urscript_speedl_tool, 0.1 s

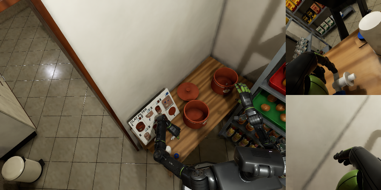R 493 1256 651, -15 57 81, -10 -82 56, 96, tips 15 -12 123, 21 106 124, 4 106 125, -13 107 122, -28 104 102. L 65 1594 462, 14 99 2, -77 9 64, 28, tips 11 -16 124, 23 -75 126, 6 -44 67, -9 -40 60, -21 -39 54. Base. Camera 1645, -11 88 47, 99 13 0

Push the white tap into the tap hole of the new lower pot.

speedl(in_tool([0.000, 0.000, 0.000, 0.00, 0.00, 0.00]), a=5) # right
rq_move(0) # right
set_thumb([0.000, 0.000, 0.000]) # right
set_index([0.000, 0.000, 0.000]) # right
set_middle([0.000, 0.000, 0.000]) # right
set_ring([0.000, 0.000, 0.000]) # right
set_little([0.000, 0.000, 0.000]) # right
speedl(in_tool([-0.001, -0.002, -0.010, 0.00, 0.00, 0.00]), a=5) # left
rq_move(219) # left
set_thumb([0.013, 0.001, -0.002]) # left
set_index([0.000, 0.000, 0.000]) # left
set_middle([0.000, 0.000, -0.014]) # left
set_ring([0.000, -0.004, -0.010]) # left
set_little([0.000, 0.000, 0.000]) # left
set_base([0.000, 0.000, 0.00])
